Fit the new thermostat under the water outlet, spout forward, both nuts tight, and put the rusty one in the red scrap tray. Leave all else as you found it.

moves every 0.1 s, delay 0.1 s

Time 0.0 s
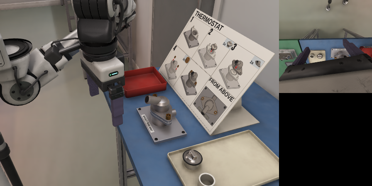C536 R482589353500600500447500585110e482563437

hold
R503501503
R508503507500501500494
R513505512500503500500e496506511
R517506514500503500496e490500515
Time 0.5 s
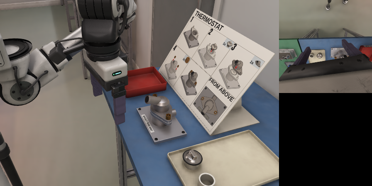C536 R484590355500600500448500585104e482564438

R519507516500503500500e489501517
R521508519500504500495e490505516
R524509521500505500500e490506516
R526509521500505500495e486499517
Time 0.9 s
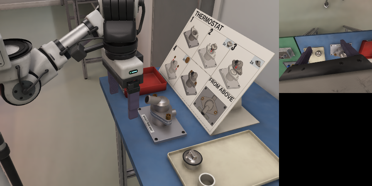C536 R492593362499600500453500588095e478565445

R526508521500504500500e486498516
R525509522500504499496
R525509522500504499500
R524509521500505500496e491501510
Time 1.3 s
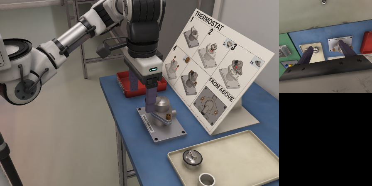C536 R504597372500600499459500591086e473568452

R523508519501504500500e489494508
R520506518501503499500e493500507
R517506515500503499500e498507505
R515506513500503500500e499506504
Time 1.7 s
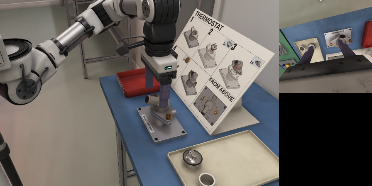C536 R513600380500600500464500593082e470568455

R510504508e500504502
R504501503500501500497
R500500500500500499497
hold
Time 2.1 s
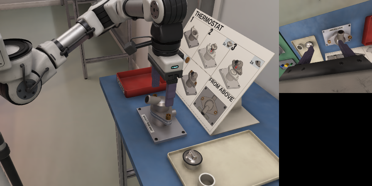C536 R516601382500600500466500594082e470570456

R500500500500500500500
hold
hold
R500501500500500500493
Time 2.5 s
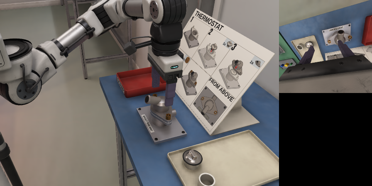C536 R516601382500600500466500594079e470569456

R502505501
R504511503500500500488
R506516505
R507519506500500500486e497503504
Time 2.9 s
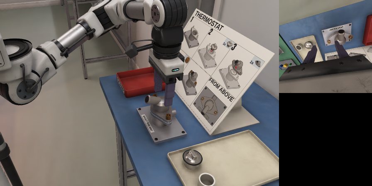C536 R517604383500600500466500594060e470571456

R508521507e496503505
R508521508500500500487
R509521508
R508520507500500500493
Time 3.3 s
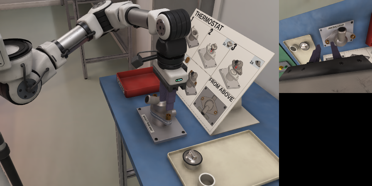C536 R520613386500600500466500594033e469573458

R506517505
R505513504
R503508502
hold
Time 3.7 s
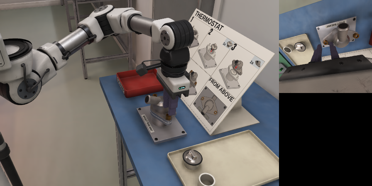C536 R523620388500600500466500594026e470577460

hold
hold
R500501500500500500497
R500503500
R500505500
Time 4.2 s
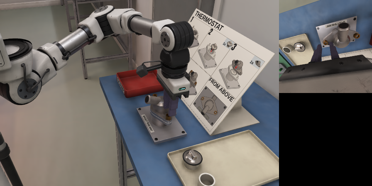C536 R523620388500600500466500594026e470578460

R499506501
R499506501
R500506500
R500506500
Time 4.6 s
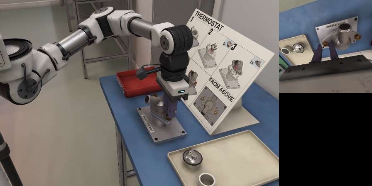C536 R522623388500600500466500594023e469579460

R500506500
R499506500
R499506500
R500505500
